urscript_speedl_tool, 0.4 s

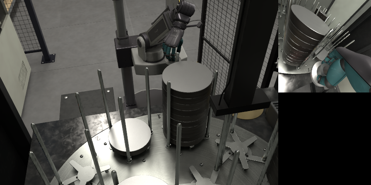R 117 820 1147, -3 100 -4, -58 -5 -81, 37, tips 15 18 122, 21 67 123, 4 73 123, -13 66 120, -27 66 108. Camera 1151, -5 67 74, 100 7 0

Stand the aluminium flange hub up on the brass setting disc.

speedl(in_tool([0.165, -0.161, 0.052, 0.00, 0.01, -0.34]), a=5)
rq_move(194)
set_thumb([0.000, 0.000, 0.000])
set_index([0.000, 0.000, 0.000])
set_middle([0.000, 0.000, 0.000])
set_ring([0.000, 0.000, 0.000])
set_little([0.000, 0.000, 0.000])
